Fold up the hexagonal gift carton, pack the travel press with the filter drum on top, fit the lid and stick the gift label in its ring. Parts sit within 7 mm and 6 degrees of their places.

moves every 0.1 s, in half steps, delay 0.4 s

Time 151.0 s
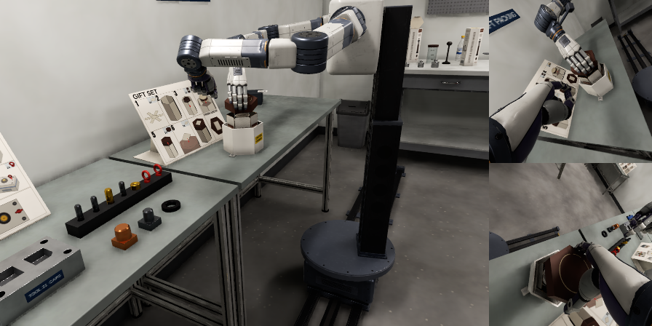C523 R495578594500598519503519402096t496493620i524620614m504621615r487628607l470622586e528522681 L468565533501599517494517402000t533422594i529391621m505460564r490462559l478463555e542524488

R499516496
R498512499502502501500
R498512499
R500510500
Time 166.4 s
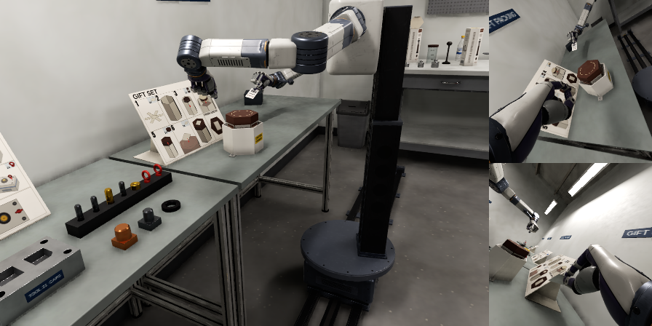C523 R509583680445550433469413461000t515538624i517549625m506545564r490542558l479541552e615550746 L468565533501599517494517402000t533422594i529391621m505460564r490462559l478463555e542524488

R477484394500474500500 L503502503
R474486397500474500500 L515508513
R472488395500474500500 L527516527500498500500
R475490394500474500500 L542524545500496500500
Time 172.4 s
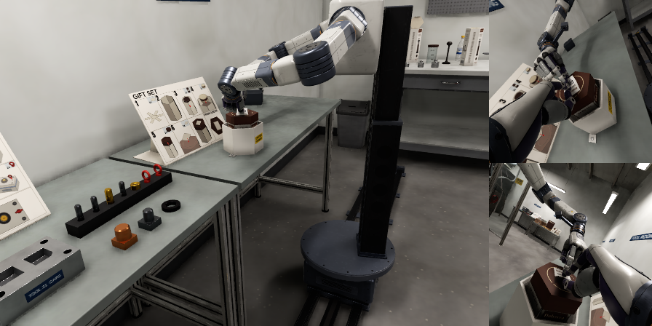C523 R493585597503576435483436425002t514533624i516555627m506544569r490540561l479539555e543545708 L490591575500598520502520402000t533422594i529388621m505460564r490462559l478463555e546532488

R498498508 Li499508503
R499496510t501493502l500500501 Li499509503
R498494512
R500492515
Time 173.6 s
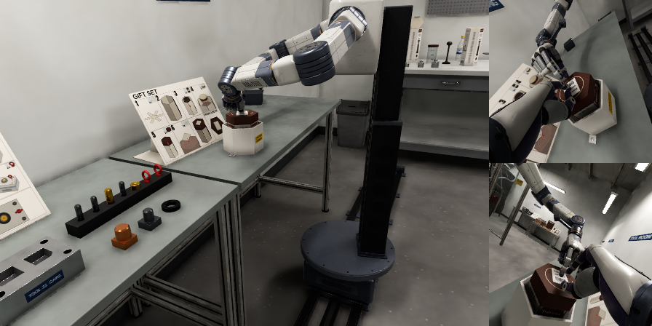C523 R493581601503576435483436425007t516530625i516559625m506543574r490540566l478539560e544543711 L490591575500598520502520402000t533422594i529390621m505460564r490462559l478463555e545532488

R499468542 L502494486
R499472544 L504502480
R501474542 L504510480
R499478542 L502518486
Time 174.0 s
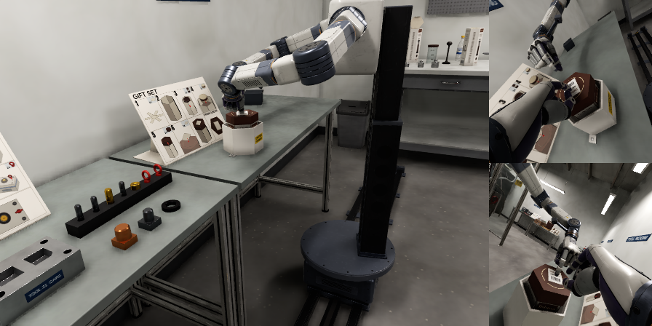C523 R493576608503576435483436425002t515534624i516559625m506543574r490540566l478539560e546539716 L490590575500598519502519402000t533422594i528392622m505460564r490462559l478463555e545531488

R496480539 L500522494i501503501
R495484534 L499522496i501504502
R497488529 L501520498i500505502
R497492522 Li500506502
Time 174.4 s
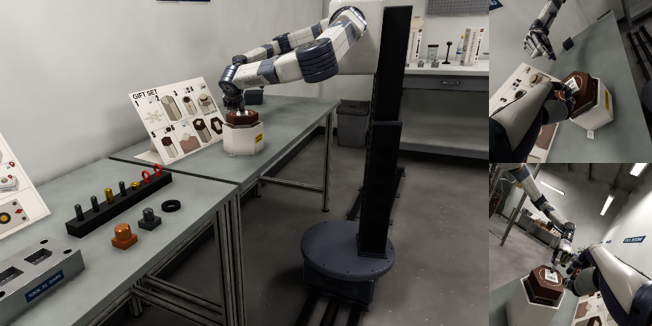C523 R493570618503576435483436425002t515534624i516559625m506543574r490540566l478539560e549535722 L491590572500598518502518402000t533422594i528392622m505460564r490462559l478463555e547530486

R497494516 L501514503494500500500i500506502
R497498510 L502504501i500507502
L503496505i500508503
L500492519
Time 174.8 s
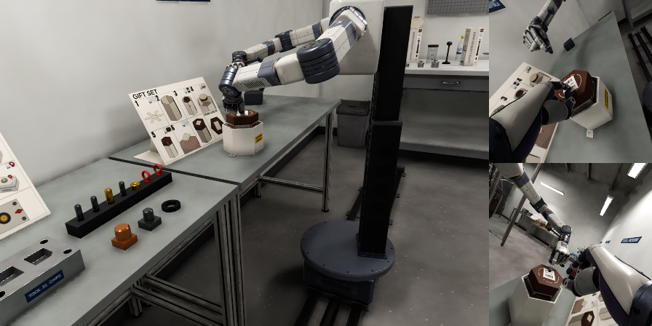C523 R493567624503576435483436425002t515534624i516559625m506543574r490540566l478539560e552532727 L491591571500598520503520402000t533422594i529388621m505460564r490462559l478463555e548530486

L500492534i500505502
L499498542i500503501
L499506544i499501500
L500516534i499498499
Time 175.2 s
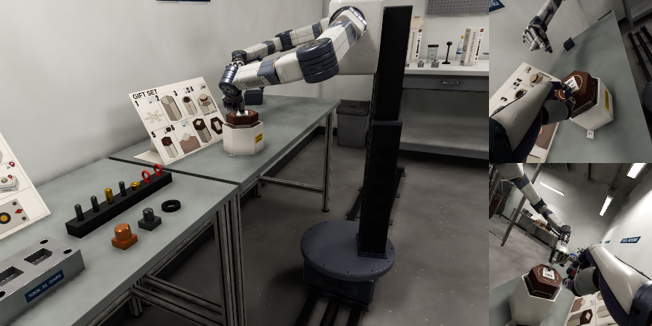C523 R493566626503576435483436425002t515534624i516559625m506543574r490540566l478539560e553532728 L491590572500598519503519402000t533422594i529393622m505460564r490462559l478463555e548530486

L498514518i499498499
L500520506i500497499
L500524500i500495499
L500524500i500495499
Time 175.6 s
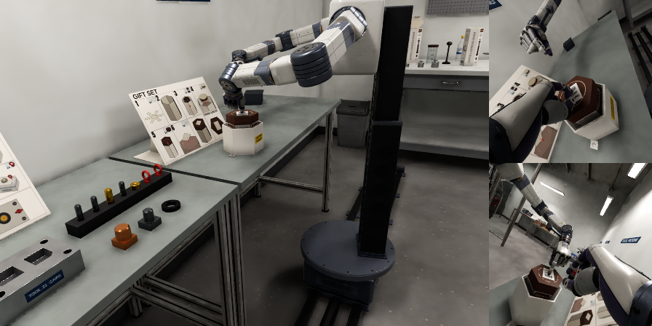C523 R493566626503576435483436425002t515534624i516559625m506543574r490540566l478539560e553531728 L491590580500598518502518402000t533422594i528398624m505460564r490462559l478463555e544532489

hold
hold
hold
hold
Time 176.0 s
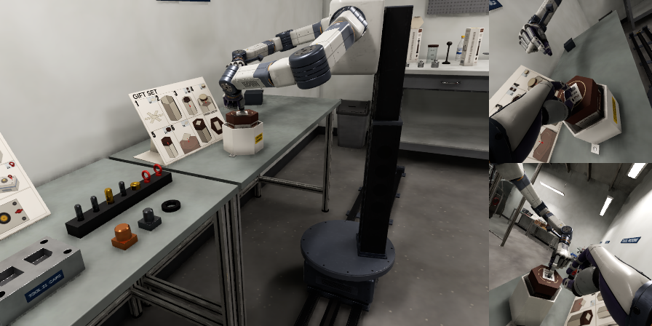C523 R493566626503576435483436425002t515534624i516559625m506543574r490540566l478539560e553531728 L490591581500598520503520402000t533422594i529391622m505460564r490462559l478463555e543534490

hold
hold
Li499503501
R494502505
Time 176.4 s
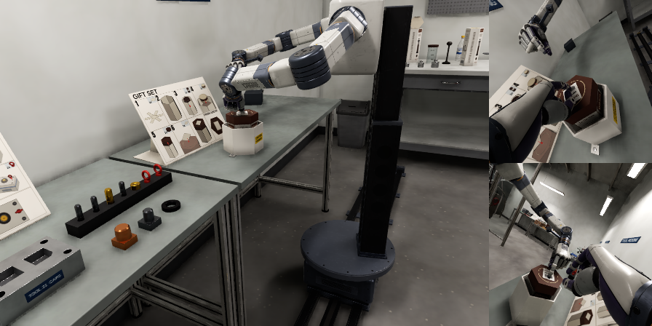C523 R493566626503576435483436425002t515534624i516559625m506543574r490540566l478539560e553531728 L490592581500598520502520402000t533422594i529388621m505460564r490462559l478463555e543534490

Li499504501
Li499505502
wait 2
Rt500488500i499512500 L500494500i500505502
Rt500476500i499524500 L501474496i500506503
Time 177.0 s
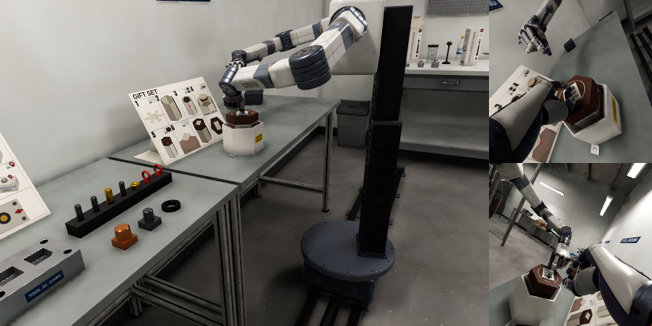C523 R493566626503576435483436425002t515534624i516559625m506543574r490540566l478539560e553532728 L490592581500598520502520402000t533422594i529388620m505460564r490462559l478463555e543534490

Rt500466500i498534500 L499460483
Rt500473500i500527500 L501452463i500499500
L505456437
L505464418i500497498
L502468408i500498499
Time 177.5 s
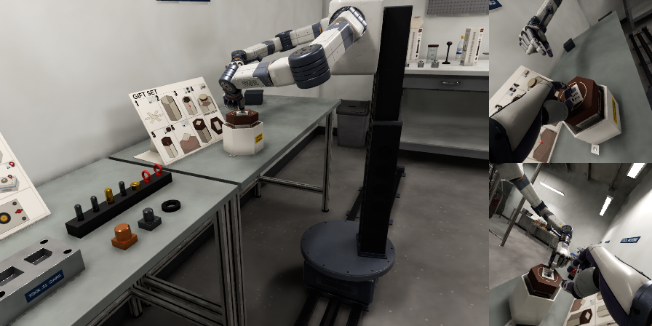C523 R492566626503576435483436425016t515525625i515569626m506543574r490540566l478539560e553532728 L491590581500598519502519402000t533422594i529392622m505460564r490462559l478463555e543533490

L501472410
L502472415
L503476423
L502480440
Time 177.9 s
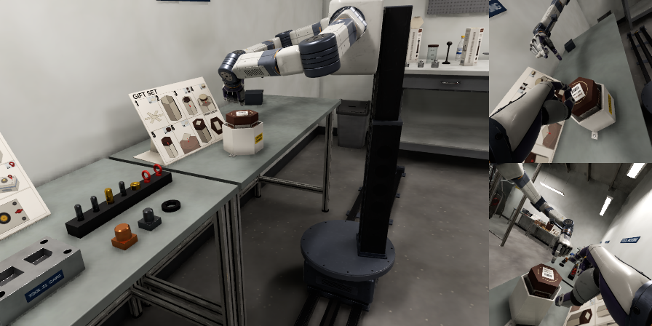C523 R492566626503576435483436425056t515498625i515595626m506543574r490540566l478539560e553532728 L491580569499598517503517402000t533422594i529391622m505460564r490462559l478463555e550525484

L501486456
L499492477
hold
hold
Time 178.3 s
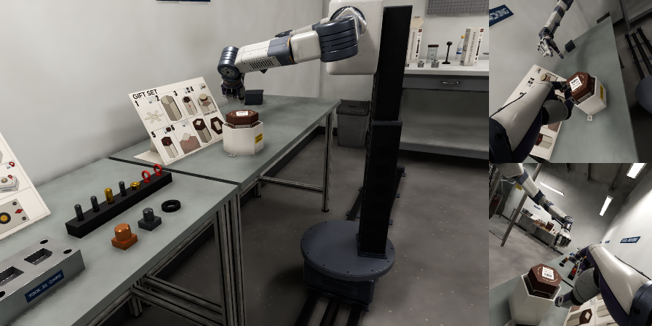C523 R492566626503576435483436425057t515498625i515595626m506543574r490540566l478539560e553532728 L492574550499598518503518402000t533422594i529390621m505460564r490462559l478463555e559516480

hold
hold
hold
R501500498
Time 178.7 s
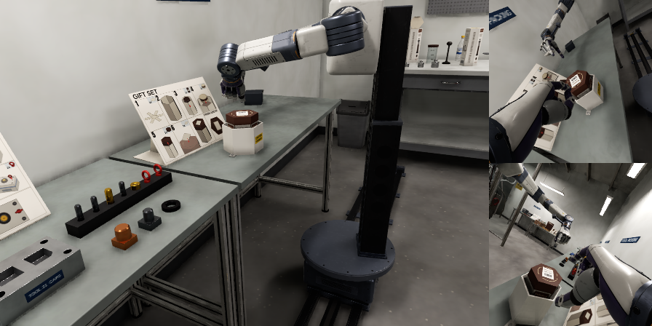C523 R492566626503576435483436425057t515498625i515595626m506543574r490540566l478539560e553532728 L492572544500598518503518402000t533422594i529390621m505460564r490462559l478463555e561513479

R503500499
R503500499
hold
hold
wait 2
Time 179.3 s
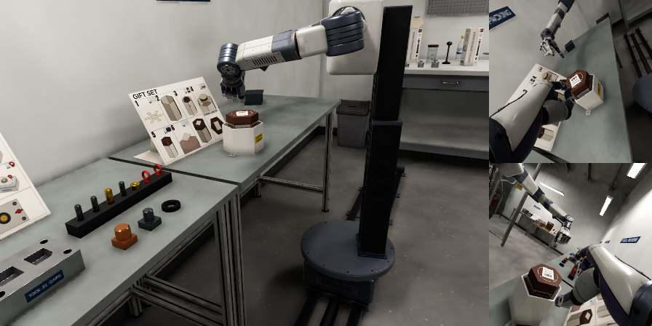C523 R492566626503576435483436425057t515498625i515595626m506543574r490540566l478539560e553532728 L492572544500598517502517402000t533422594i529390621m505460564r490462559l478463555e561513479

hold
hold
hold
hold
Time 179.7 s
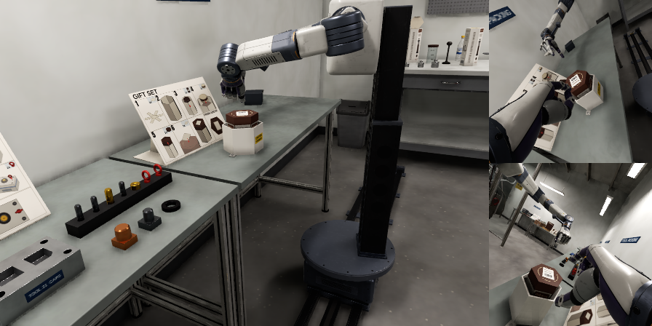C523 R493566626503576435483436425057t515498625i515595626m506543574r490540566l478539560e553531728 L492572544500598517502517402000t533422594i529390621m505460564r490462559l478463555e561513479

hold
hold
hold
hold
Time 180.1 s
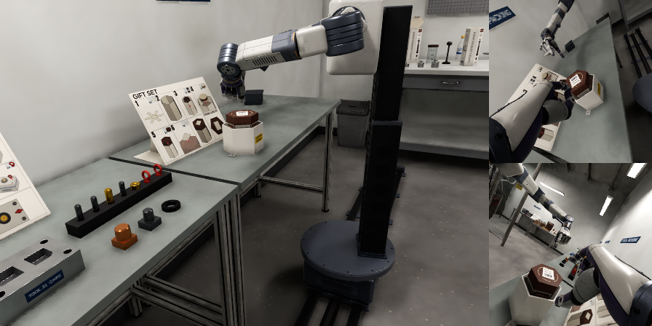C523 R493566626503576435483436425057t515498625i515595626m506543574r490540566l478539560e553531728 L492572544500598517502517402000t533422594i529390621m505460564r490462559l478463555e561513479

done
